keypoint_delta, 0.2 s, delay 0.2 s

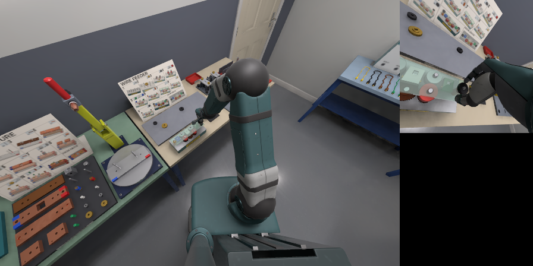R 1 704 547, 3 100 0, -33 1 94, 23, tips 15 20 124, 15 73 126, 6 43 74. Base. Head -2 57. Camera 804, 0 84 54, 100 0 0

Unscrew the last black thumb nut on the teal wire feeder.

R500500501497500507503500492t500505500i500494500m500500500 B500500500
